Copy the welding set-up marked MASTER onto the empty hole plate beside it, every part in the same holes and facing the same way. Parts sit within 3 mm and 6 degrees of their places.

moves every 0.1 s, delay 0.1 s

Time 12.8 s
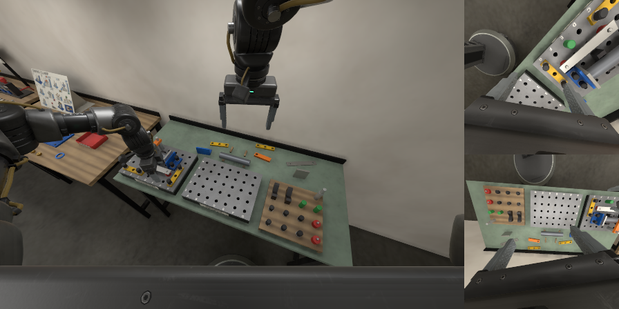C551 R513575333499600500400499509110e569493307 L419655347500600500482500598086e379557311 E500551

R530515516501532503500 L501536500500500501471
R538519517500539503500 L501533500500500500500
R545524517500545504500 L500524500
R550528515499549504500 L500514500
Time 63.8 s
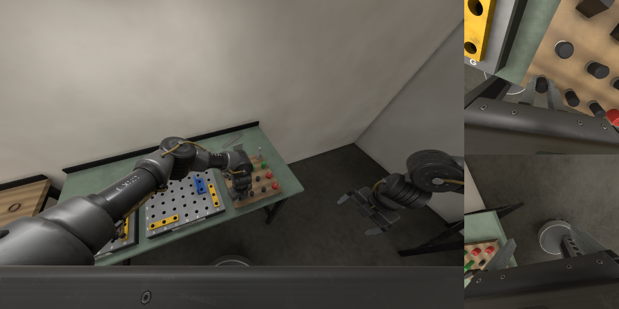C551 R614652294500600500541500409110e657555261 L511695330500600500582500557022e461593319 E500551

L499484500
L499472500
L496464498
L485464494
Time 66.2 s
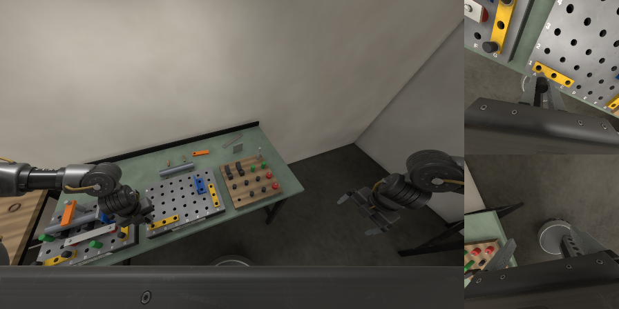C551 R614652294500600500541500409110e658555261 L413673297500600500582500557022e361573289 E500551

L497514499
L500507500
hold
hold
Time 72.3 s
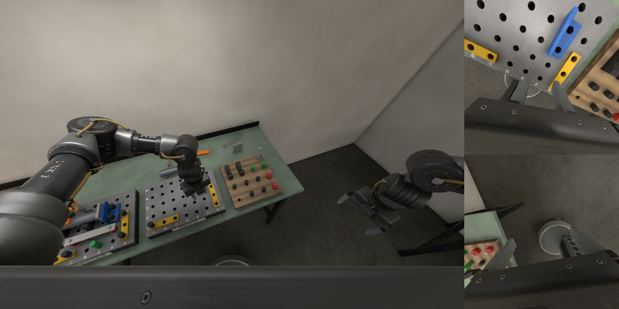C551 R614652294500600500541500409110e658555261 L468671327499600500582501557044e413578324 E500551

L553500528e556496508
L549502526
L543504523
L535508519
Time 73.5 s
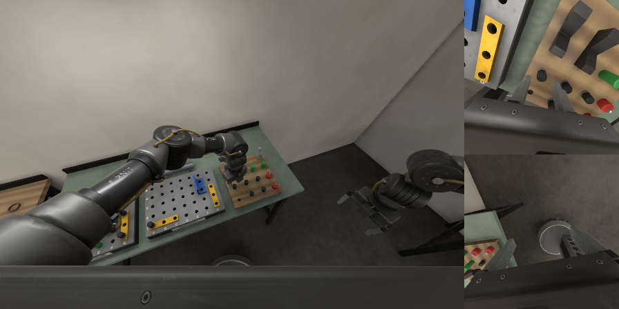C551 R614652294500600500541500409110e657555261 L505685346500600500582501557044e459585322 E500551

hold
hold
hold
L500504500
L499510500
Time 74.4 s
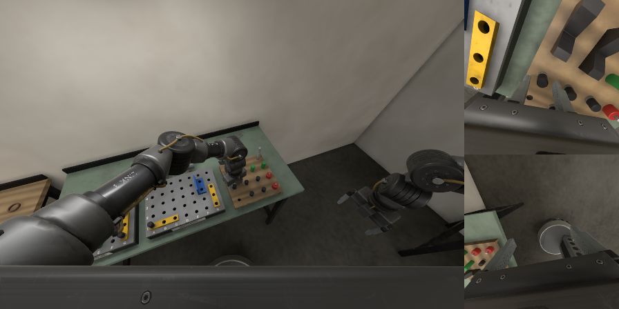C551 R614652294500600500541500409110e658555261 L505691346500600500582500557044e461590320 E500551

L500505500
hold
hold
L500500500500499500465
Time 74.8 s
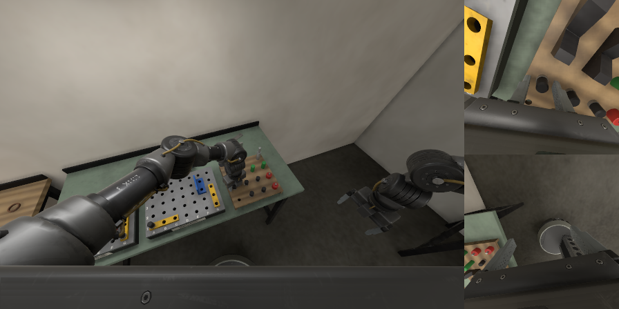C551 R614652294500600500541500409110e658555261 L505694346501600500582500557044e462592319 E500551

hold
L500500500500500500500
hold
hold
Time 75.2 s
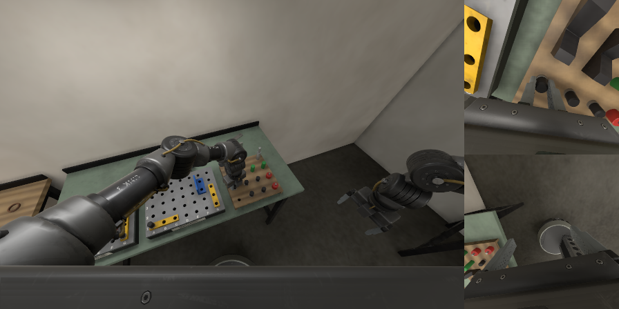C551 R614652294500600500541500409110e657555261 L505694347500600500582500558022e462592319 E500551

hold
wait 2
L499492499
L499483499
L498472499
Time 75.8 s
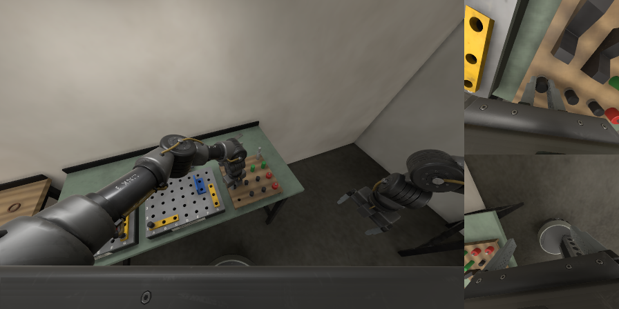C551 R614652294500600500541500409110e657555261 L505692346501600500582499557022e461591319 E500551

L495464498
L485464491
L473469484e460479513
L460477476
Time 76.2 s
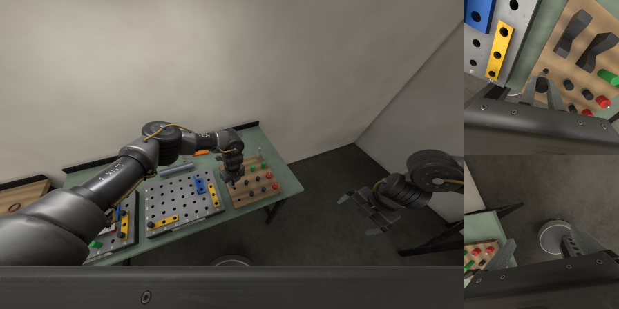C551 R614652294500600500541500409110e657555261 L501678344500600500582499558022e452583324 E500551

L450484471
L446490468
L446492468
L447493468e446495492
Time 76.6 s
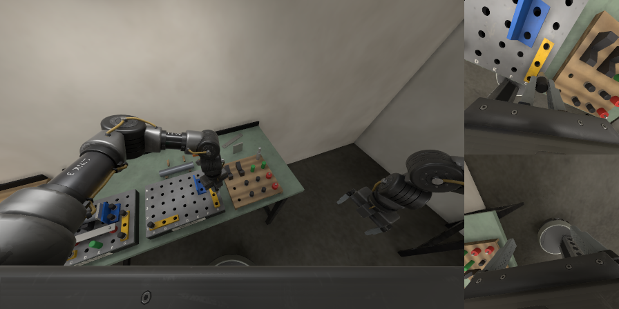C551 R614652294500600500541500409110e658555261 L481672332501600501582499557022e428579327 E500551

L447494467e451485492
L446494467e451483489
L447494468e450489484
L450496470
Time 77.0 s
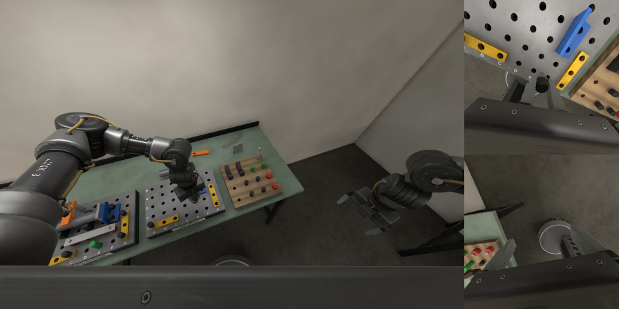C551 R614652294500600500541500409110e657555261 L457669318501600501582499557022e405574323 E500551

L457498474
L465503478
L474507483
L480513488
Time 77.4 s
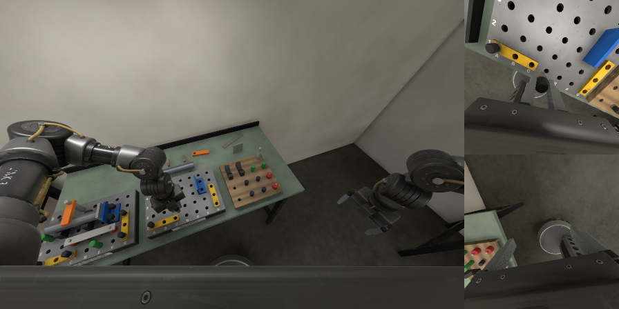C551 R615652294500600500541500409110e658555261 L441669308501600500582499558022e387573314 E500551

L485518491
L491519495
L497515498
L499508500
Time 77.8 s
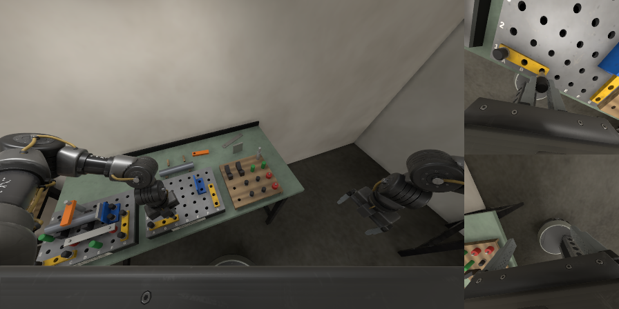C551 R614652294500600500541500409110e658555261 L435677305500600500582500558022e381578309 E500551

hold
hold
hold
hold
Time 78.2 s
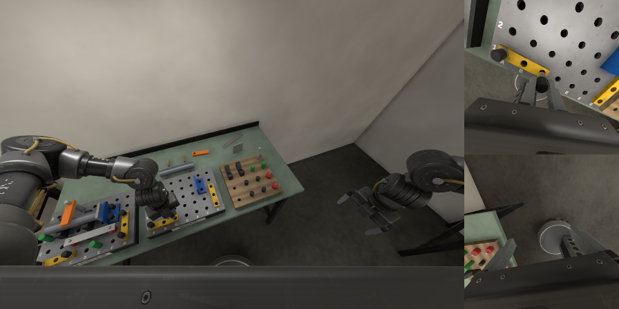C551 R614652294500600500541500409110e657555261 L435678305500600500582500557022e381579308 E500551

hold
L501501500
L502503501500501501500
L502505501
L501506500
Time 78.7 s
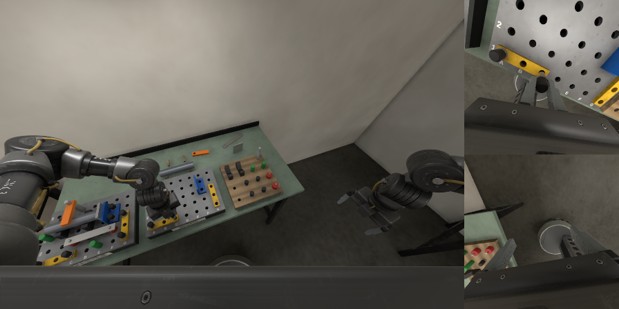C551 R614652294500600500541500409110e658555261 L436679305500600500582500557022e382580309 E500551

L500505500
L499505500
L499505500
L500506500
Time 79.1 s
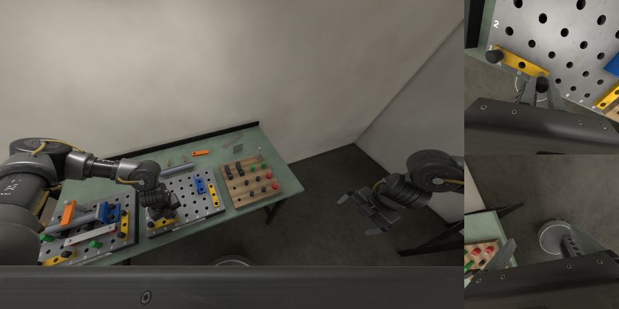C551 R614652294500600500541500409110e658555261 L436681305500600500582500557022e382582308 E500551

L501505500
L501505500
L500505500
L500505500
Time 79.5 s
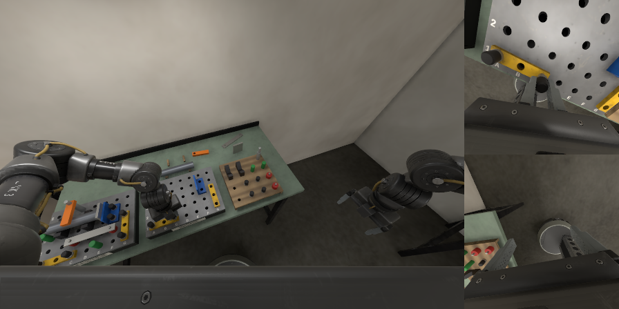C551 R614652294500600500541500409110e658555261 L436684305499600500582501557022e383583308 E500551

L500505500
L500505500
L500505500
L500505500
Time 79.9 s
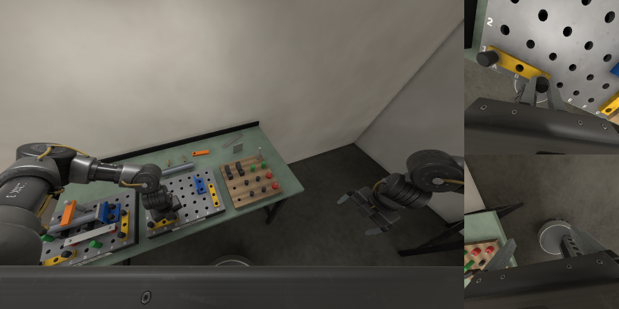C551 R614652294500600500541500409110e658555261 L436686305500600500582500557022e383585307 E500551

L500504500
hold
hold
L500500500
hold
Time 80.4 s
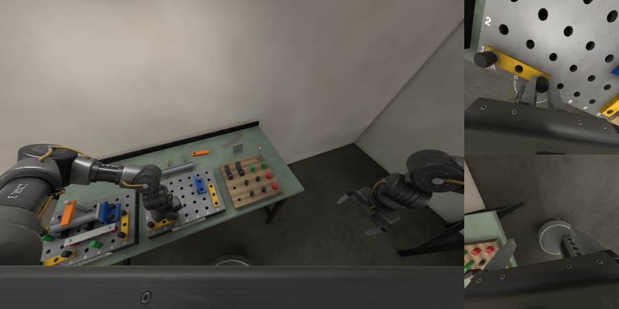C551 R614652294500600500541500409110e658555262 L435687306500600500582500557022e383586307 E500551

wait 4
L500499500
hold
L500500500500500500514
L500501500500500500510
hold
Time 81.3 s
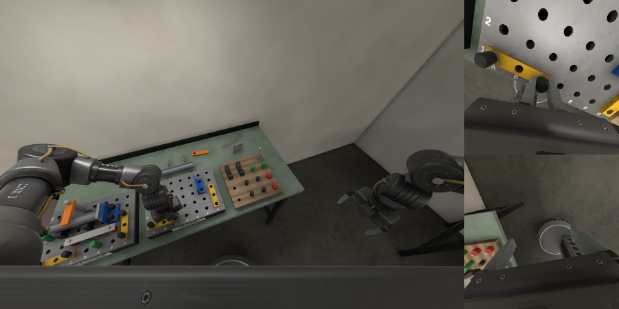C551 R614652294500600500541500409110e658555261 L435687305500600500582500557022e383586307 E500551

L500501500
hold
hold
R499500500500500500460 L500499499
R493501503500500500460 L500493499
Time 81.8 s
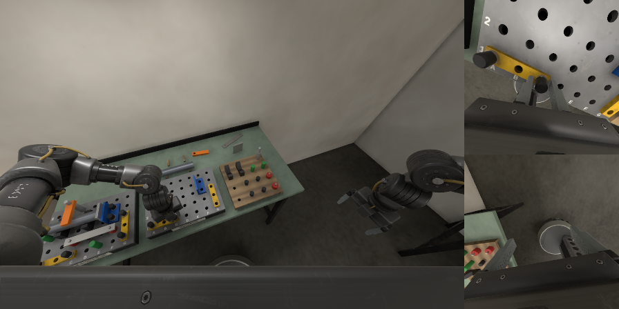C551 R614652294500600500541500409110e658555261 L435688305500600500582500557032e383586307 E500551

R485504507500500500460 L500484500
R470507514500501500460 L498475500
R456510522500501500460 L493469499500499500500
R446513526500501500473 L479467497500495500500
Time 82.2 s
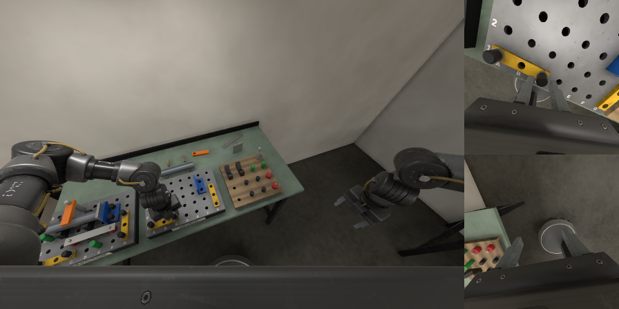C551 R607654297500600500541500409072e654556271 L435681305500600500582500557032e381582308 E500551

R442514528500501500500e453509568 L462467493500489500500
R440513527500502500500e449509563 L450469489500484500500
R440512527e445511555 L444472487500480500500
R441513526501502500500e444513547 L443473487499478500500
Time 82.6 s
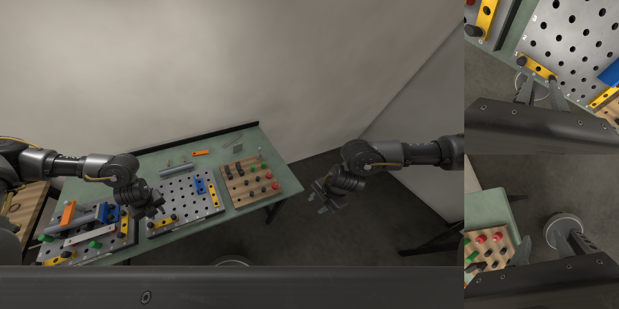C551 R584660309500600500539500408045e635560299 L421667302500600501573500568032e367571298 E500551

R442514527501502500500e444514540 L445473488499479500500
R443514527500502500500e444515533 L453477489500483500500
R443514528e443512528 L461481491500488500500
R444515527500502501500 L471486494500492501500
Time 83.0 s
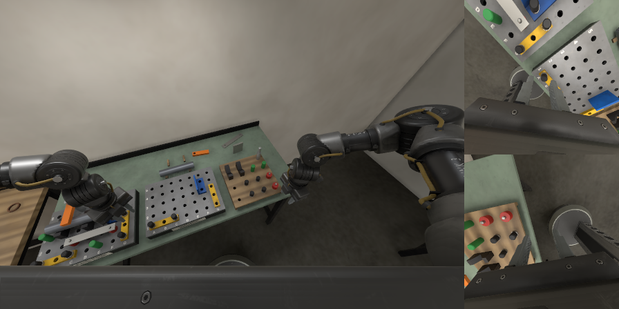C551 R559666321501600500536500407045e611566318 L399656298500600500550500587032e350560274 E500551

R448515525 L482492497500496501500
R456516521501501500500 L492496499
R467517517 L498499500
R476522512
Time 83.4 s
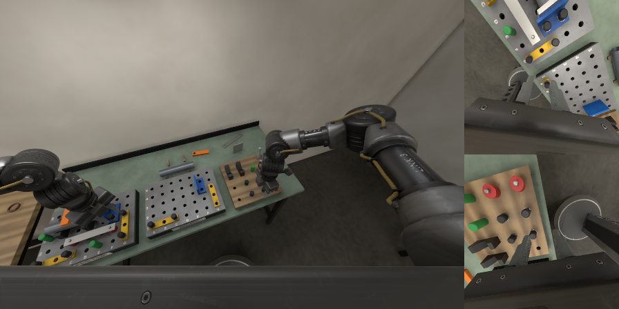C551 R537672331500600499534499406045e588572325 L390652296500600501543500590032e346558263 E500551

R483525509
R491523505
R497518502
R500510501
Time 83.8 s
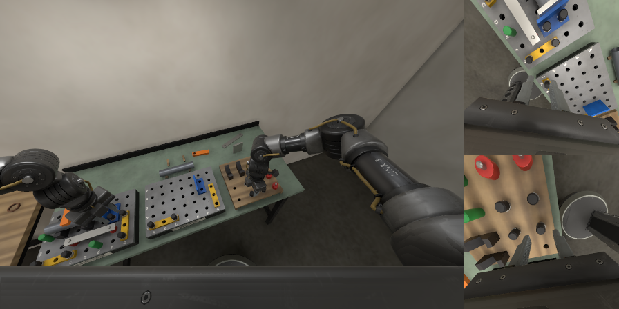C551 R528682335501600500534500406045e578579325 L390652296499600500543500590032e346558263 E500551

hold
hold
hold
hold
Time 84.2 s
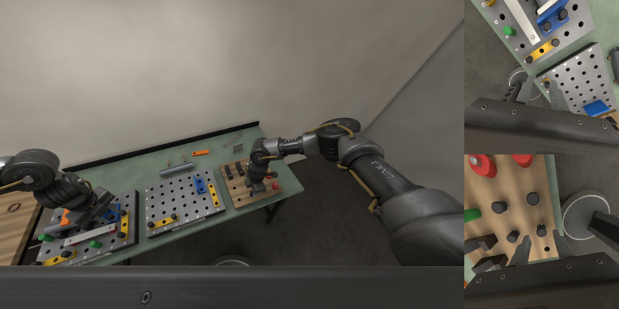C551 R528685336500600500534500406045e577581325 L390652296499600500543500590032e346558263 E500551

R500505500
R500511500e496504499
R500517500
R500519501500501501500
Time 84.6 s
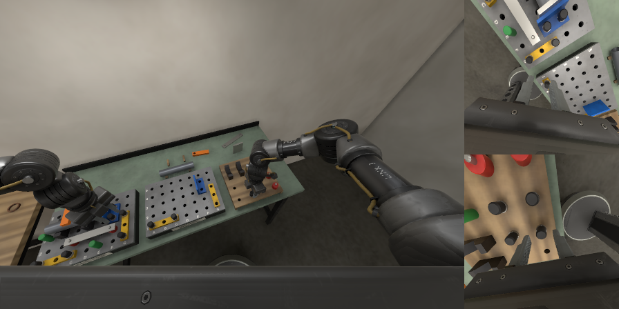C551 R528688336500600500534500406045e576582325 L390652296499600500543500590032e346558263 E500551

R500516500
R500511500
hold
R500502499
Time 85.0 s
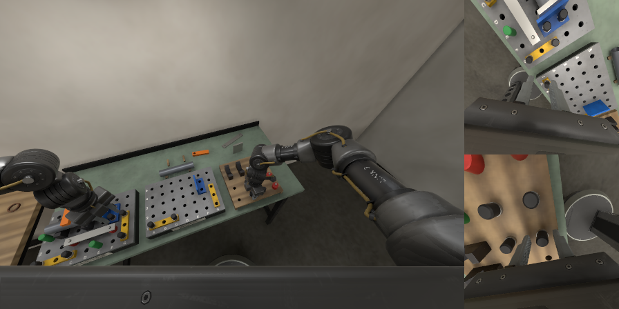C551 R528694336500600500533500406045e575587323 L390652296499600500543500590032e346558263 E500551

hold
R500500500500500500465
hold
hold
hold
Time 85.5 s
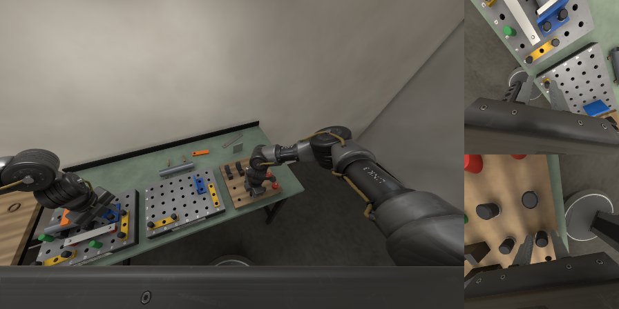C551 R528694336500600500533500406029e575587323 L390652296499600500543500590032e346558263 E500551

hold
hold
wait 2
R500493500
R500485500
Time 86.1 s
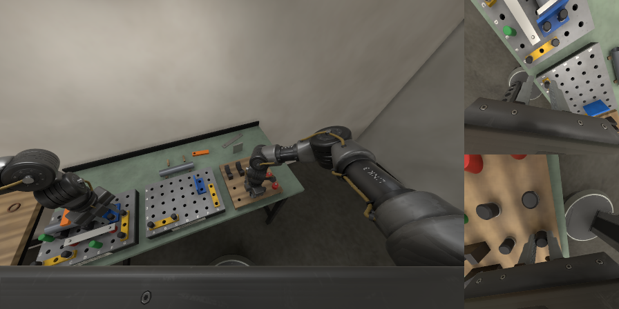C551 R528694336500600500533500406022e575587323 L390652296499600500543500590032e346558263 E500551

R501477500
R501473499
R502474494500505500500
R502478488500511500500
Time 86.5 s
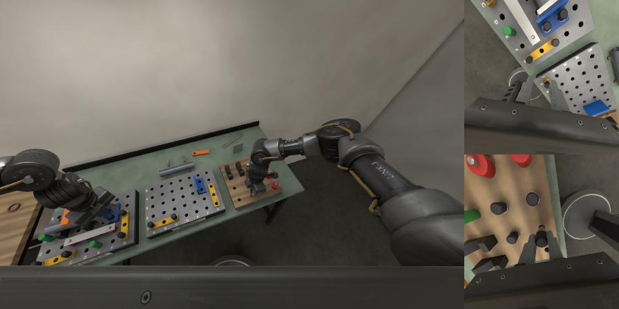C551 R528684336499600500533501405022e578582325 L390652296499600500543500590032e346558263 E500551

R503482481499520500500e509492501
R503484478499527500500
R503485478500527500500
R503487481500522500500
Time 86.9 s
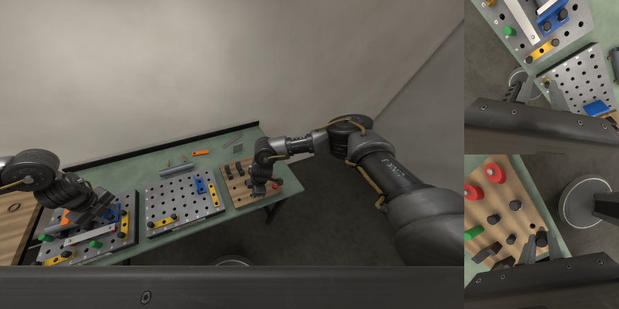C551 R529677328499600500501500400022e582578325 L390652296499600500543500590032e346558263 E500551

R502491486499515500500
R502494491499508500500
R501497496
R500498499500501499500
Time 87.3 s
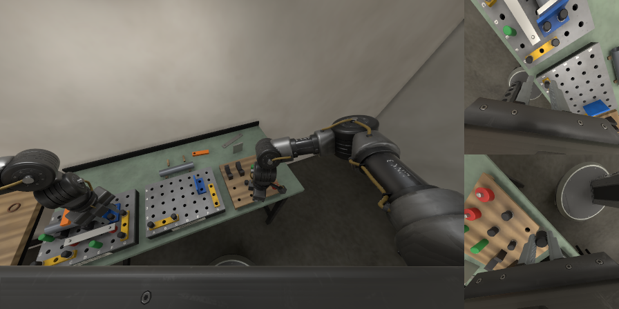C551 R530673322499600500482500402022e585578324 L390652296499600500543500590032e346558263 E500551

hold
R500500500500500500500
hold
B500500501
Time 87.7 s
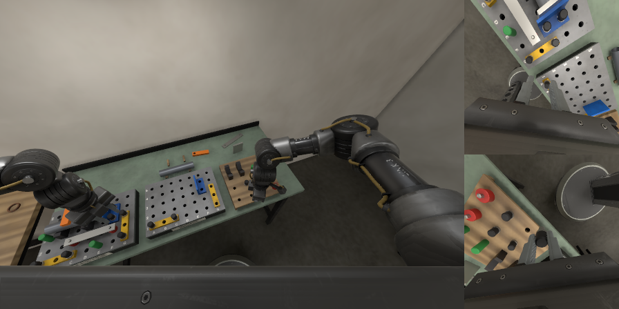C551 R530673322500600500482500402022e585578324 L390652296499600500543500590032e346558263 E500551

B501500507
B504500520
L499500499 B507500535
L498501499500499499500 B509500548
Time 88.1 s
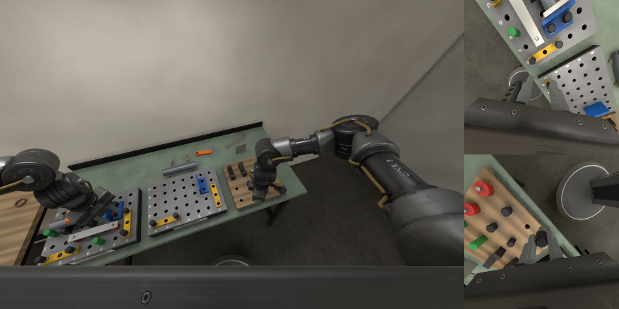C551 R530673322500600500482500402022e586578323 L389652296499600500543500590032e346558265 E500551

B511501558
R498499500 B513501566
B514501570
L500499499 B515501573
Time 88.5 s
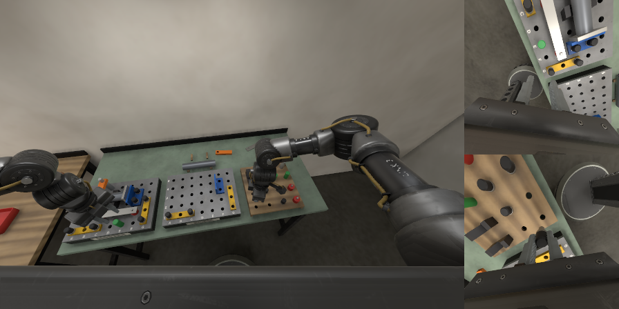C551 R530673322500600500482500402022e588578321 L390652296500600500543500590032e347558266 E500551

B514501573
B513501569
B512501560
B510501551
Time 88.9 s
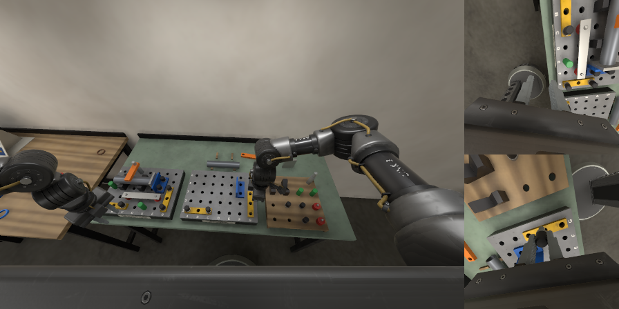C551 R530673322500600500482500402022e587578322 L390652295500600500543500590032e347558265 E500551

B508500540
L502499500 B505500526
R502499499 B503500513
R502499499 L502499501
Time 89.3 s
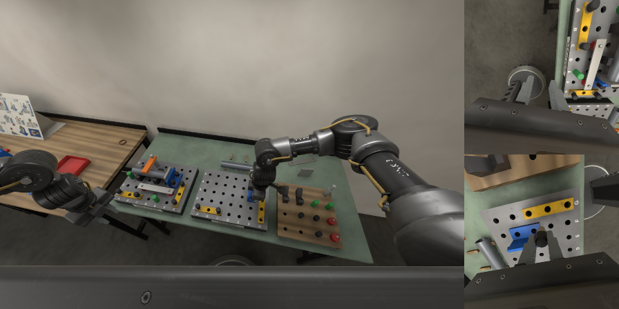C551 R530673322500600500482500402022e585578324 L390652296500600500543499590032e346558262 E500551

hold
hold
hold
hold
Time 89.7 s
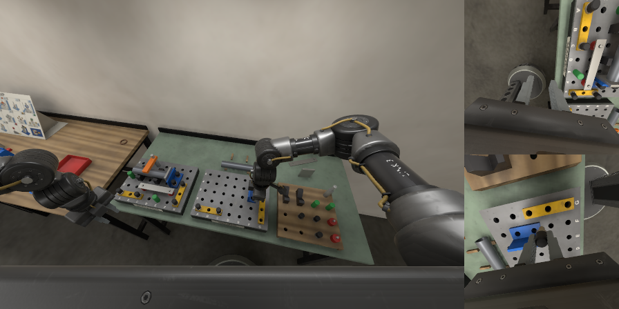C551 R530673322500600500482500402022e585578324 L390652296500600500543500590032e345558263 E500551

R499499506
R498500513500501500500
R497503516
R497507515500501500500
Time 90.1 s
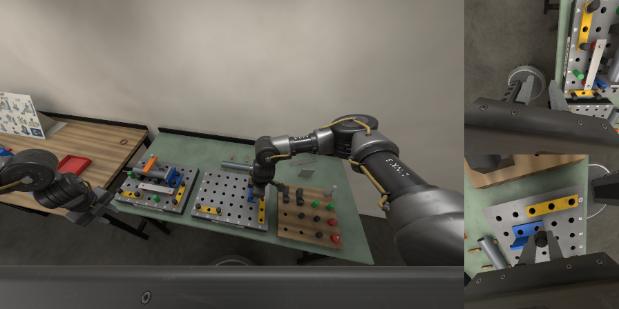C551 R529673326500600500481500402022e584578325 L390652296500600500543500590032e346558263 E500551

R498510509
R500510503
R500506499501500500500
hold
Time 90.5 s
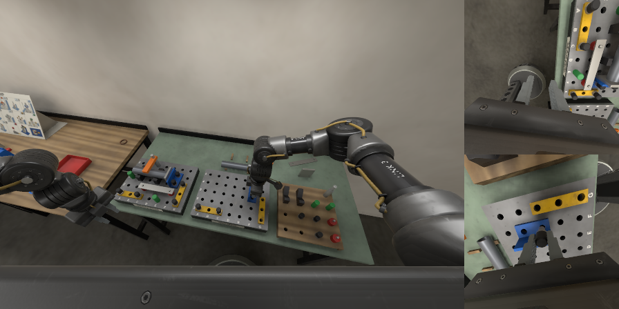C551 R529677329500600500480500402022e583580324 L390652296500600500543500590032e346558262 E500551

hold
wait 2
R500500500
R499501500
R498502500
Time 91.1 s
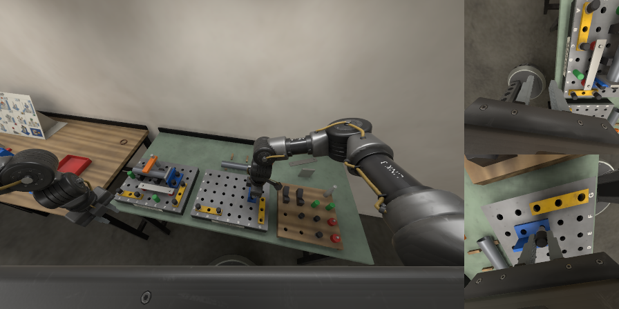C551 R529678329500600500480500402022e582580324 L390652296500600500543500590032e346558263 E500551

R498503500
R499503500
R500504500
R500504500
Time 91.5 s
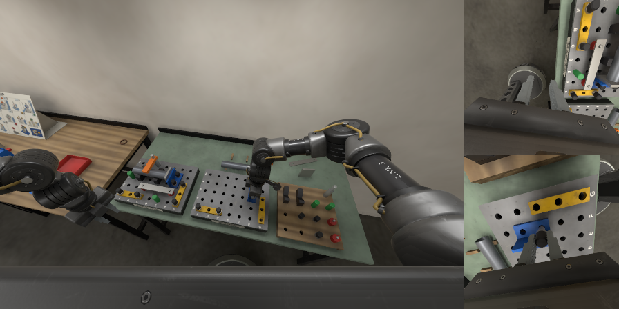C551 R528679329500600500480500402022e581581324 L390652296500600500543500590032e346558263 E500551

R500505499
R500505499
R500505500
R500505500
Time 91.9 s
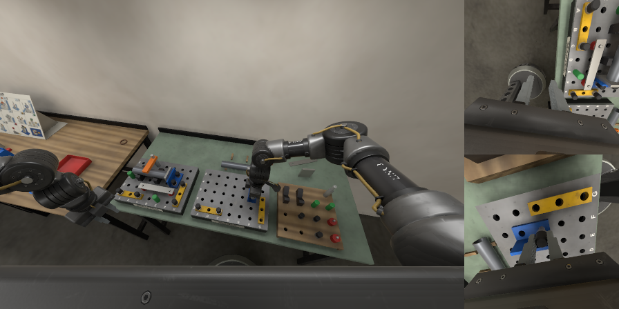C551 R528681329500600500480500402022e581583324 L390652296500600500543500590032e346558263 E500551

R500504500
R500504500
R500505500
R500505500
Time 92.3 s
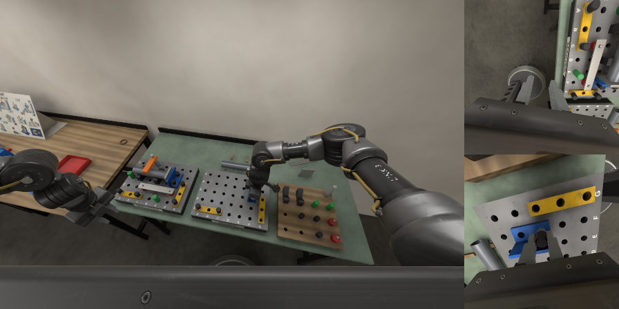C551 R528683329500600500480500402022e581585323 L390652296500600500543500590032e346558263 E500551

R500505500
R500505500
R500505499
R500505500
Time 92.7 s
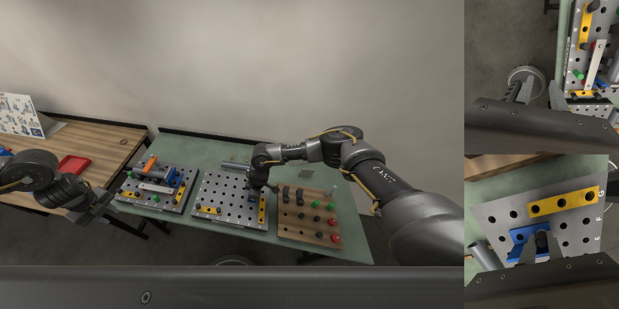C551 R528686329500600500480500402022e580586323 L390652296500600500543500590032e346558263 E500551

R500505500
R500503500
hold
hold
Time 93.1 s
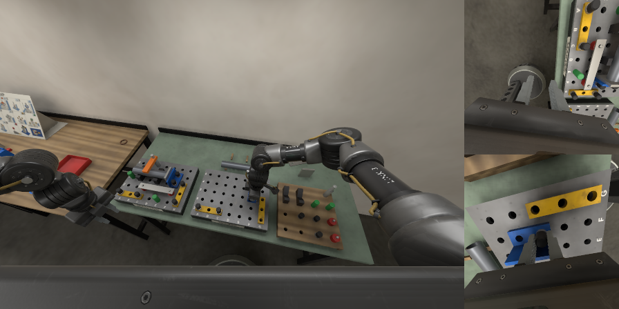C551 R528687329500600500480500402022e580587323 L390652296500600501543499590032e346558263 E500551

R500500501
hold
hold
hold
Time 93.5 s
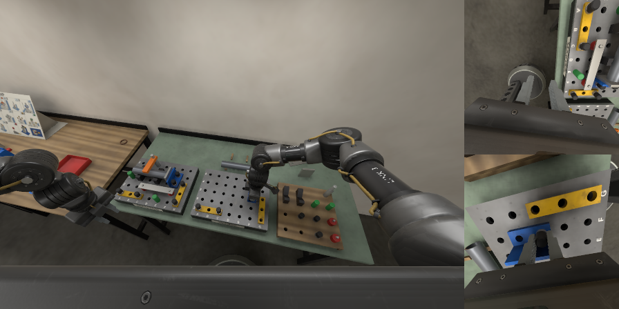C551 R528687329500600500480500402022e580587323 L390652296500600500543500590032e346558263 E500551

R500500500
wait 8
R500501500500500500514
R500502500500500500510
R500503500
